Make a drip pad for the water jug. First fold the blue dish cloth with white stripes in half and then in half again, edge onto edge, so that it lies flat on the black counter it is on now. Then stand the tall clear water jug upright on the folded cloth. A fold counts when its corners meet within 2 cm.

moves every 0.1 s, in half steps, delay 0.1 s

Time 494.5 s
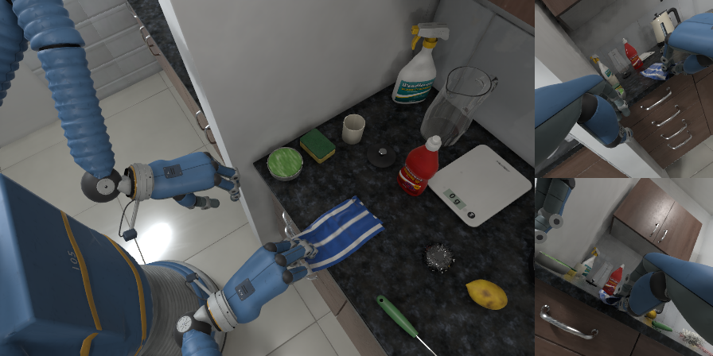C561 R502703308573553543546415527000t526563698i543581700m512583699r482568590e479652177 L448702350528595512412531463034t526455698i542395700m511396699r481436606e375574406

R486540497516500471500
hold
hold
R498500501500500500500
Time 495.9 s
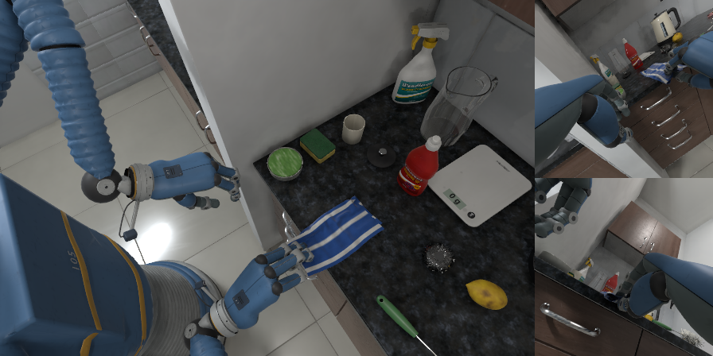C561 R501709308580537548532407519005t527562697i542592701m511594698r482567597e479665183 L448702350528595512412531463034t526455698i542395700m511396699r481436606e375574406

Rt500481500i498514498m500516500
Rt500494499
hold
hold
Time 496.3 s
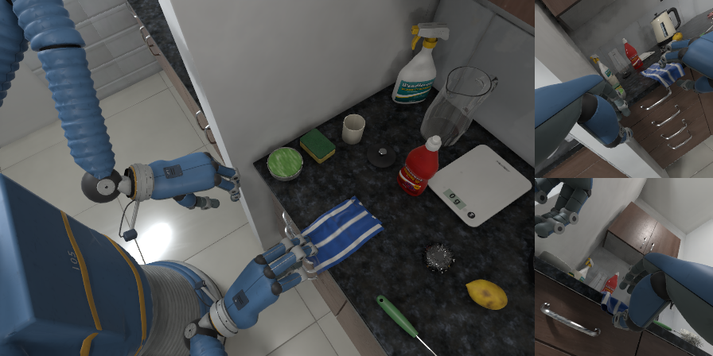C561 R500709308580537548532407519073t526525698i542624700m511624700r482565606e479665183 L448702350528595512412531463034t526455698i542395700m511396699r481436606e375574406

hold
hold
R498498500
hold
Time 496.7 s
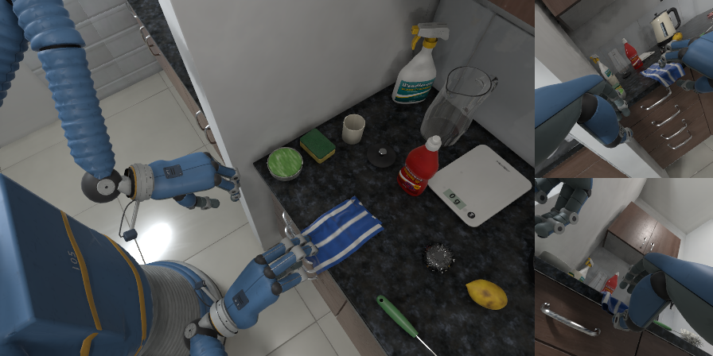C561 R501709308580537548532407519073t527525698i542625700m511624700r482565606e479665183 L448702350528595512412531463034t526455698i542395700m511396699r481436606e375574406

R496500499
R494504499
R492510498
R492516498
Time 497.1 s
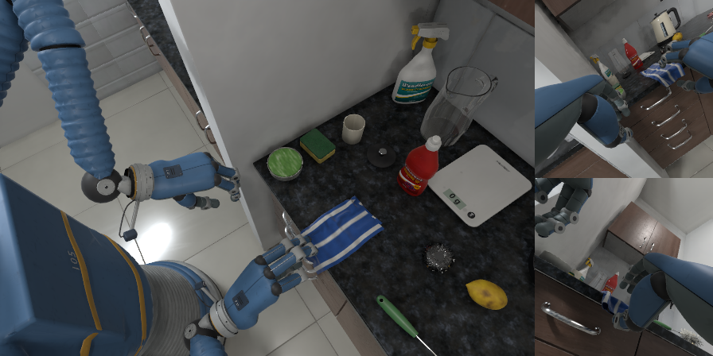C561 R500709308580537548532407519073t527525698i542625700m511624700r482565606e479665183 L448702350528595512412531463034t526455698i542395700m511396699r481436606e375574406

R494520499
R495522497
R495522497
R495518497
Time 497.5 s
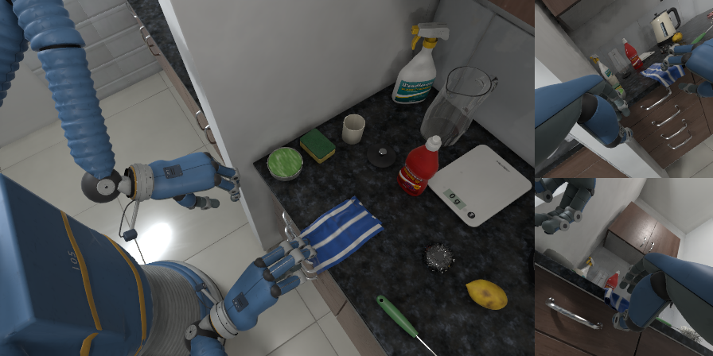C561 R500713307580536548531407518073t527525698i542625700m511624700r482565606e479667184 L448702350528595512412531463034t526455698i542395700m511396699r481436606e375574406

hold
hold
hold
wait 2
R508496508
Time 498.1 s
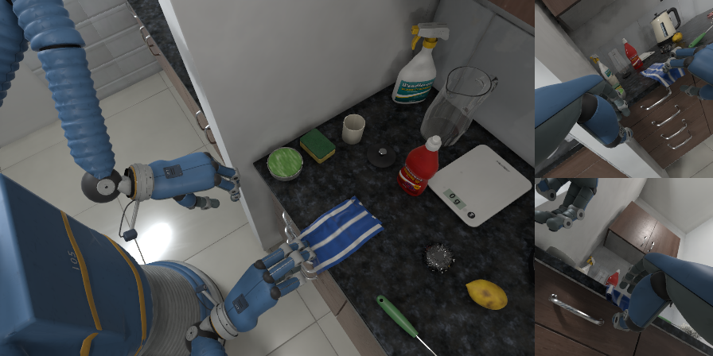C561 R499715307580537548532407519073t527525698i542625700m511624700r482565606e479668185 L448702350528595512412531463034t526455698i542395700m511396699r481436606e375574406

R521494514
R532494520
R536494521
R536492519
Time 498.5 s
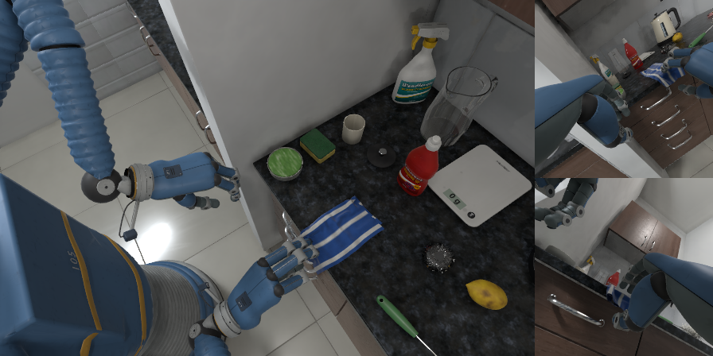C561 R502715309580537548532407519073t527525698i542625700m511624700r482565606e480667186 L448702350528595512412531463034t526455698i542395700m511396699r481436606e375574406

R534492519e504492501
R534492519
R533494517
R523496514
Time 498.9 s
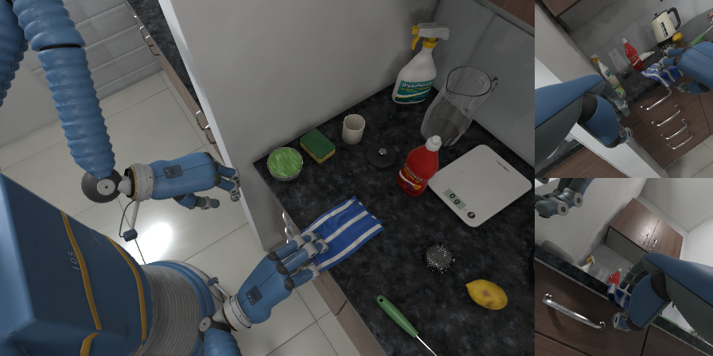C561 R508714312580537547532407519073t527525698i542625700m511624700r482565606e480666187 L448702350528595512412531463034t526455698i542395700m511396699r481436606e375574406

R513494507
R503490503
R496482499
R491480496
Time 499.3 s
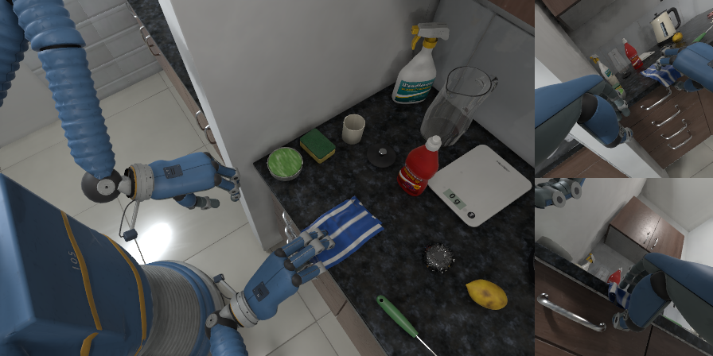C561 R512714313580537548532407519073t527525698i542625700m511624700r482565606e481665187 L448702350528595512412531463034t526455698i542395700m511396699r481436606e375574406

R487480495
R484484492
R481484493
R482484491
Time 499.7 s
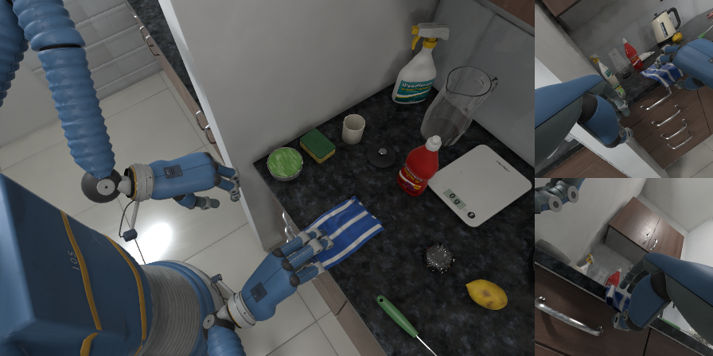C561 R510712312580537547532407519073t527525698i542625700m511624700r482565606e481664186 L448702350528595512412531463034t526455698i542395700m511396699r481436606e375574406

R482484491
R484482492
R484482492
R485480492
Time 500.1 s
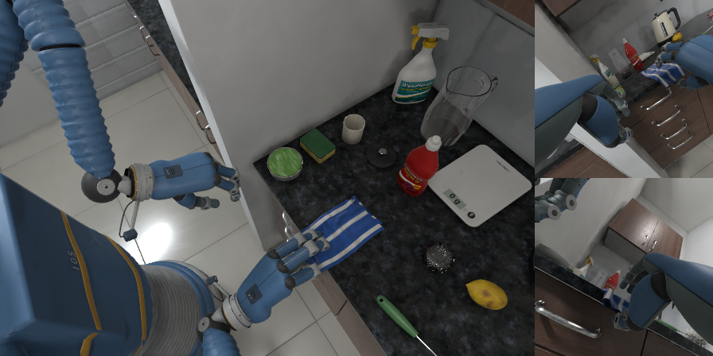C561 R508710311580537548532407519073t527525698i542625700m511624700r482565606e480663185 L448702350528595512412531463034t526455698i542395700m511396699r481436606e375574406

R487480493
R487478495
R488478497
R490476498
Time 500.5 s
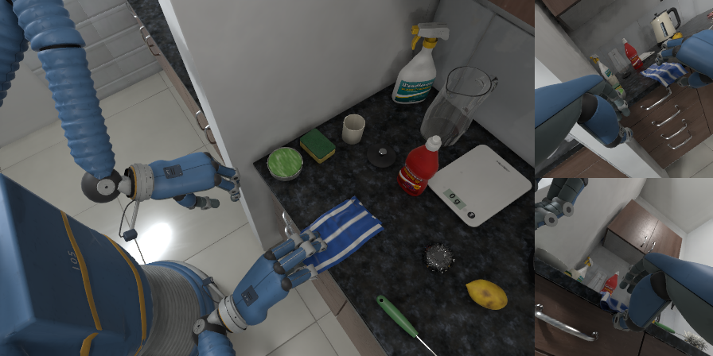C561 R506707310580537547532407519073t527525698i542625700m511624700r482565606e480662183 L448702350528595512412531463034t526455698i542395700m511396699r481436606e375574406

R490476498
R490474498
R491476496
hold
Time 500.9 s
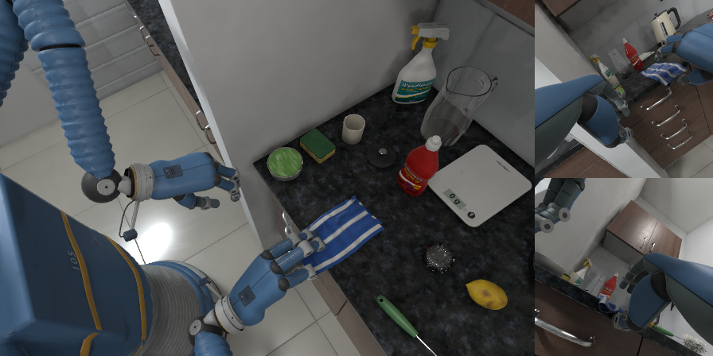C561 R505704309580537547532407519073t527525698i542625700m511624700r482565606e480660182 L448702350528595512412531463034t526455698i542395700m511396699r481436606e375574406

hold
hold
R498496501
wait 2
R496498501t500507500i500494500m500495500
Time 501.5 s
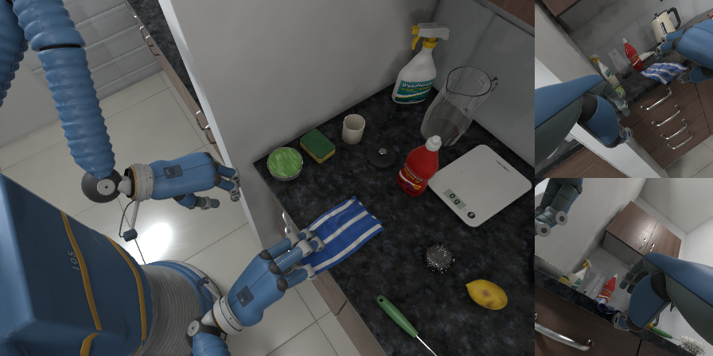C561 R504702309580537548532407519073t527525698i542625700m511624700r482565606e480660181 L448702350528595512412531463034t526455698i542395700m511396699r481436606e375574406

R494502499
R494504499i500494500m500495500
R492504498t500503500i500494500m500495500
R492504498t500503500i500494500m500495500e498508500
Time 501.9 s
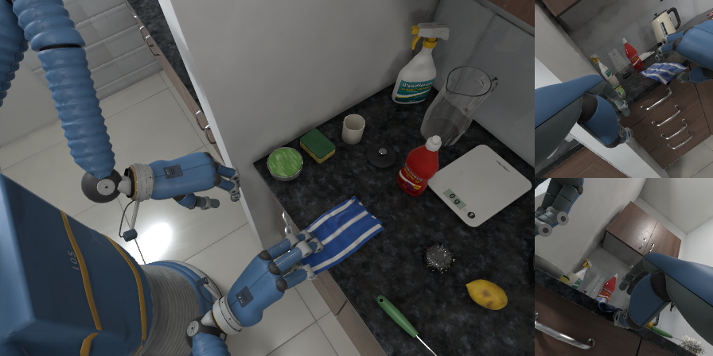C561 R504703309580537548532407519061t527532698i542618700m511619700r482565606e480660181 L448702350528595512412531463034t526455698i542395700m511396699r481436606e375574406

R492504498i500494500m500495500e498508500
R492504498t500503500i500494500m500495500e498508500
R494504499t500503500i500494500m500495500e499506498
R494502499t500503500i500494500m500495500
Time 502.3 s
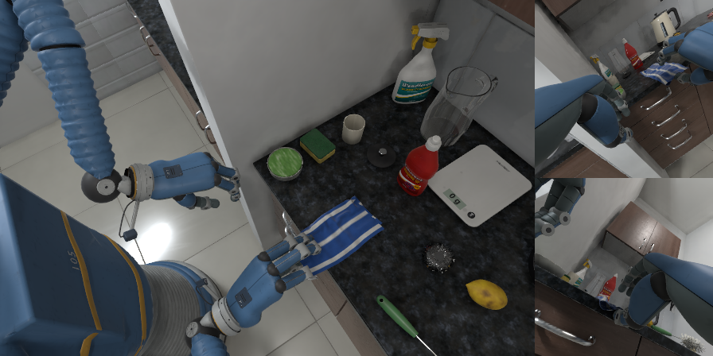C561 R503704308580537548532407519051t527535698i542610700m511613700r482565606e479661181 L448702350528595512412531463034t526455698i542395700m511396699r481436606e375574406

R492502498t500504500i500494500m500495500
R491504496t499504500i500494500m500495500
R491504496t499504500i500494500m500495500
R493504496t500504500i500494500m500495500
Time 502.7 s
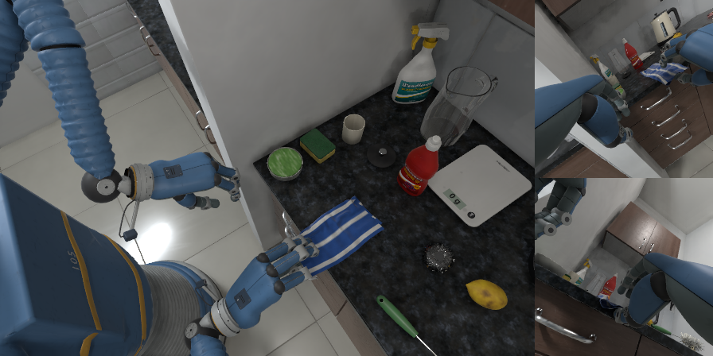C561 R502705308580537548532407519040t527539698i542603700m511606700r482565606e479662181 L448702350528595512412531463034t526455698i542395700m511396699r481436606e375574406

R492504498t500504500i500494500m500495500
R492504498t500504500i500494500m500495500
R492506498t500505500i500494500m500495500
R492504498t500505500i500493500m500495500
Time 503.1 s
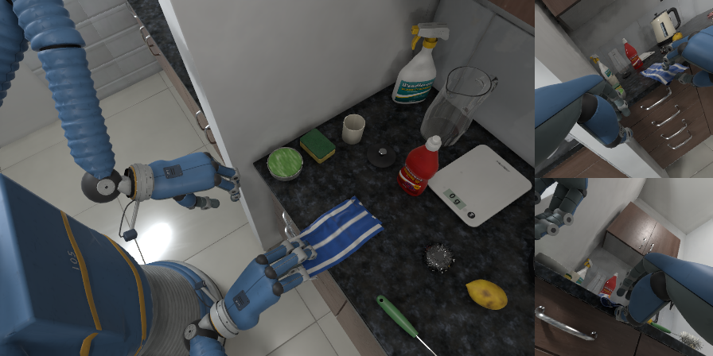C561 R501706307580537548532407519028t526543698i542596700m511600700r482565606e479663181 L448702350528595512412531463034t526455698i542395700m511396699r481436606e376574406

R494504499t500505500i500493500m500495500
R494504499t500505500i500493499m500495500
R494504499t500505500i500493499m500495500
Rt500505500i500494500m500494500
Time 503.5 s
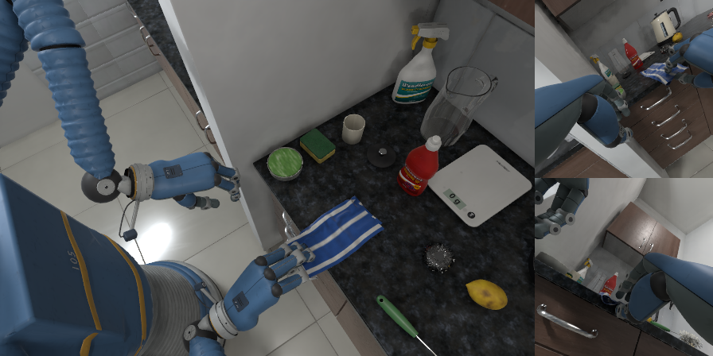C561 R501707307580537548532407519015t527550698i542587700m511594700r482565606e479664181 L448702350528595512412531463034t526455698i542395700m511396699r481436606e376574406

Rt500505500i500495500m500494500
Rt500505500i499496500m500494500
Rt500505500m500494500
Rt499505500m500494500
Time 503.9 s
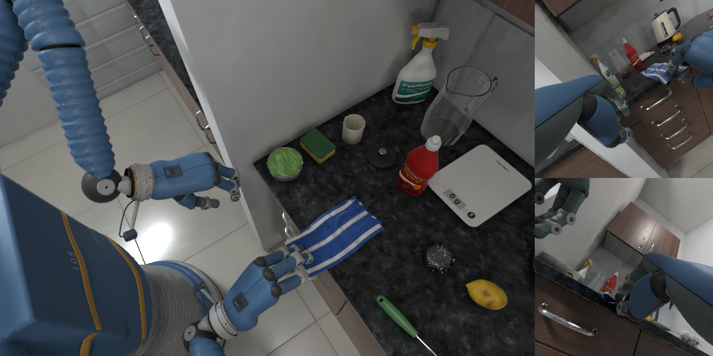C561 R500708307580537548532407519002t527556698i542581700m511587700r482565606e479664181 L448702350528595512412531463034t526455698i542395700m511396699r481436606e376574406

Rt499505500i500499500m500494500
Rt500506500
Rt500506500
Rt500507499
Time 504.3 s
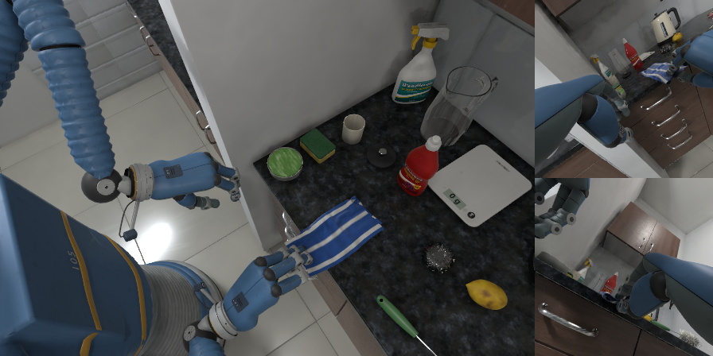C561 R500708307580537548532407519000t526559699i542581700m511582701r482565606e479664181 L448702350528595512412531463034t526455698i542395700m511396699r481436606e376574406

Rt501509497i499495498m499495497r500500499
Rt502521493i497490496m499489494r500500496
Rt504533487i496484493m498484491r500500495
Rt504536486i495483493m498483491r500500495
Rt504535486r500500495
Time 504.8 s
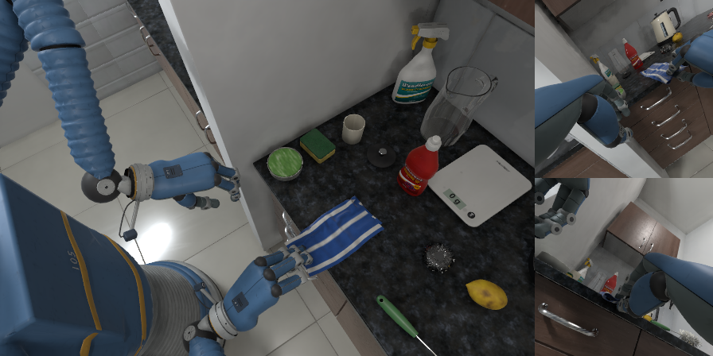C561 R500708307580537548532407519000t526561698i542581700m511581700r482565603e479664181 L448702350528595512412531463034t526455698i542395700m511396699r481436606e376574406

Rr500500495
R496498499r500501496
R489496495r500501496
R480494489r500501496
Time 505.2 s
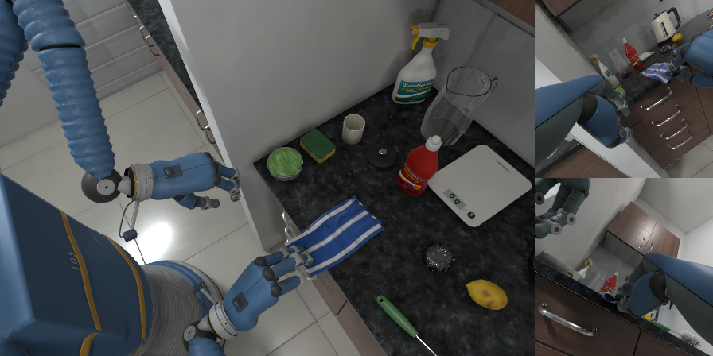C561 R500708307580537548532407519000t526561698i542580700m511581700r482565597e479664181 L448702350528595512412531463034t526455698i542395700m511396699r481436606e376574406

R471490484r500501496
R469488484r500501496
R478480490497500503500r500502497
R490468500494500507500
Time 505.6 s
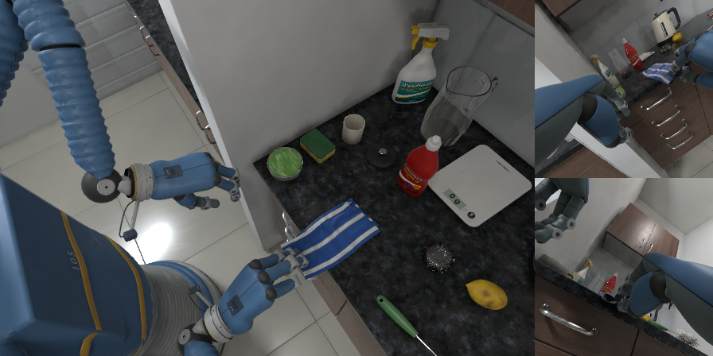C561 R497707305580537548532407519000t526561698i542580700m511581700r482567592e478664180 L448702350528595512412531463034t526455698i542395700m511396699r481436606e375574406

R506456510494500509500
R519452515493500511500
R526450519493500513500
R530448520492500516500
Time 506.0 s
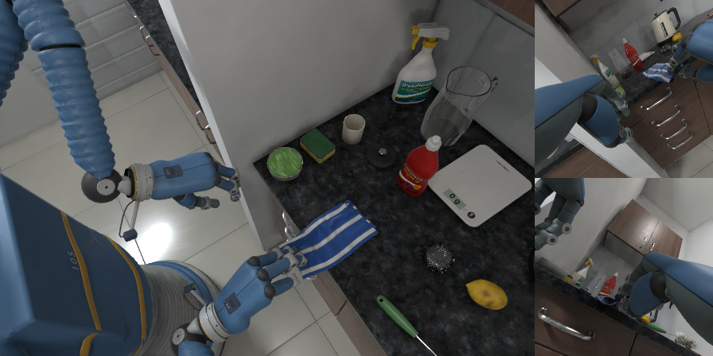C561 R497702305578542546536409522000t526561698i542580700m511581700r482568590e478660178 L448702350528595512412531463034t526455698i542395700m511396699r481436606e375574406

R534446521486500523500e496440474
R535444523480500530500
R537444526476498537500
R537444526475498541500
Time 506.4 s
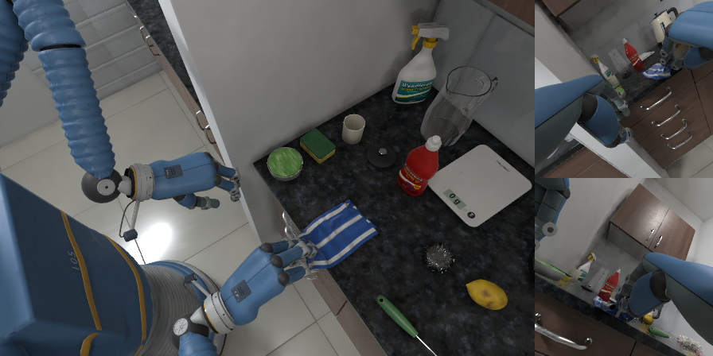C561 R503696308573554542547416528000t526561698i542580700m511581700r482568590e478650175 L448702350528595512412531463034t526455698i542395700m511396699r481436606e376574406

R535446525477498544500
R531450522477500542500
R524458518477500542500
R519466515475500541500e500430508
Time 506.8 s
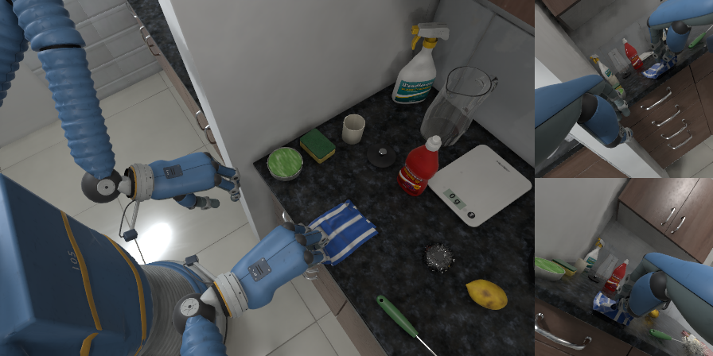C561 R508690312557575533564434539000t526561698i542580700m511581700r482568590e478636173 L448702350528595512412531463034t526455698i542395700m511396699r481436606e375574406

R516472512475500541500e502438517
R516474512475500541500 L500496498500500498500
R515474514477500542500 L524498477503492495500
R515476514477500542500 L555502452505484489500
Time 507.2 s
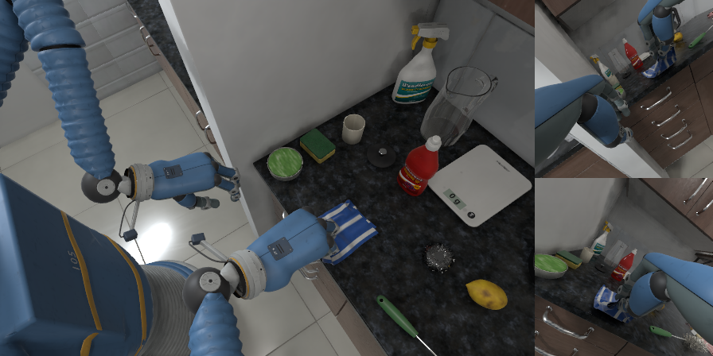C561 R511687313537591521578458547000t526562698i542580700m511581700r482568590e478624175 L448702350528595512412531463034t526455698i542395700m511396699r481436606e376574406

R516476512477500542500 L582504430508476484500e607542378
R516478512478500540500 L597504417511472482500e612554359
R510482509482500529500 L598506413513470481500e608564348
R500486508 L599508411514468479500
